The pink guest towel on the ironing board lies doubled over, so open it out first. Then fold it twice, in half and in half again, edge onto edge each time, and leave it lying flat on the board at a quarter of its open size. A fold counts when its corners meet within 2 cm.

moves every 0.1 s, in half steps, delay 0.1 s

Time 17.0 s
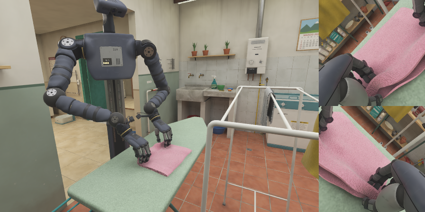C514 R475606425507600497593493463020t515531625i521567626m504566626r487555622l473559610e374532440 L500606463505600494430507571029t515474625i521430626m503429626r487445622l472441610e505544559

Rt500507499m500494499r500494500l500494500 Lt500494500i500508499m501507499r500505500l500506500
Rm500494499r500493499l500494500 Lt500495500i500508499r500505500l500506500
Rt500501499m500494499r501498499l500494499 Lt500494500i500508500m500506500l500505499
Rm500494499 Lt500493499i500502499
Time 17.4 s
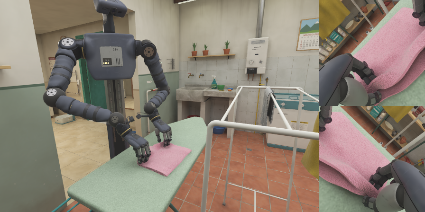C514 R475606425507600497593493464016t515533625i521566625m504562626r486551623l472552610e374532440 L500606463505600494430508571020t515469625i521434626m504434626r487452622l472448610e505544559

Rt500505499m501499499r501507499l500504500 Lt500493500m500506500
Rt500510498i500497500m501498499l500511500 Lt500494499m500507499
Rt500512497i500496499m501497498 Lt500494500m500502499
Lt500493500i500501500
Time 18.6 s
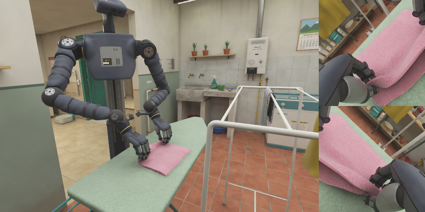C514 R474602425506600497593493463011t516537624i521565625m504562625r488558622l472560609e372530437 L500602463504600495430507571003t515456624i521437625m504438625r487442621l472441610e506543560

hold
hold
hold
hold
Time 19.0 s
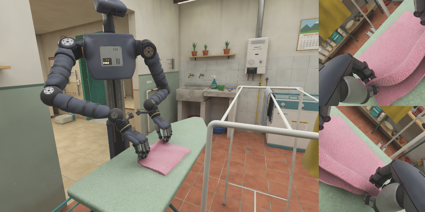C514 R474602425506600497593493463011t516537624i521565625m504562625r488558622l472560609e372530437 L500601464504600495430506571003t515456624i521437625m504438625r487442621l472441610e506543560

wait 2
R498498501t500505499i500498500m500499500r500501500l500502501
R497498502t499492500i500506500m499508500r500511501l499511501
R493498504t499479501i500514501m500515501r500519500l500518501
R493496504t499475500i500516500m500518500r500521499l500516500
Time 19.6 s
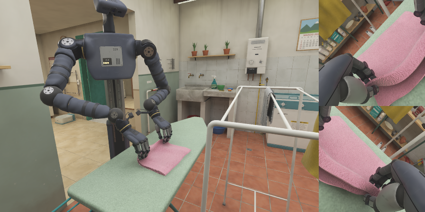C514 R474601426506600497593493463018t516534624i521568625m504566625r487564622l471566610e371530437 L500601463504600495430506571003t515456624i521437625m504438625r487442621l472441610e506543560

R493496504t500480500m500514500l501513499
R493494504r500508499l501509499
R493494504t500497500r500503500
R495492503
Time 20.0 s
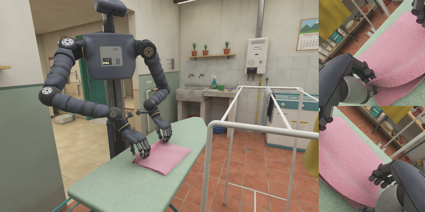C514 R473600427506600497593493463056t515511624i521582625m504582626r487582621l472583609e370530437 L500601463504600495430506571003t515456624i521437625m504438625r487442621l472441610e506543560

R495492503
R493490504
R493488504
R492488503
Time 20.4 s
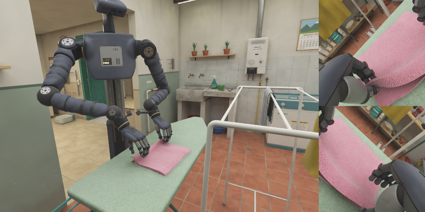C514 R471598428506600497593493463056t515511624i521582625m504583626r487583621l473585609e368530437 L500601463504600495430506571003t515456624i521437625m504438625r487442621l472441610e506543560

R492488498498498494500 L500494500
R487490495496498491500 L499486498
R480486492493500483500 L497476499501502497500
R474482491492500477500 L497470499
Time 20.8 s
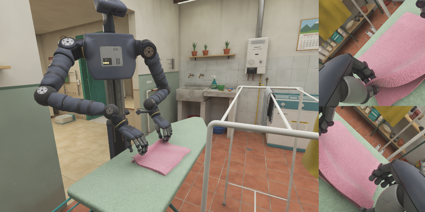C514 R469596427511599495593488464056t515511624i521582625m504583626r487583621l473585609e362530438 L500599463504600495430507571003t515456624i521437625m504438625r487442621l472441610e506543560

R476484492494500480500 L498474501
R482490495495500486500 L500482500
R493496497 L500490500
hold
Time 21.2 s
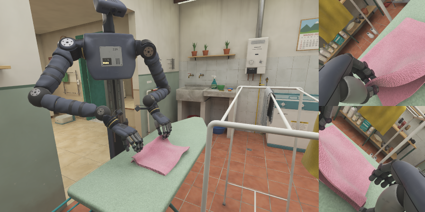C514 R465593425524597491590475465056t515511624i521582625m504583626r487583621l473585609e354532442 L499594463505600495430507571003t515456624i521437625m504438625r487442621l472441610e507542560

hold
hold
hold
R503506508498498494500
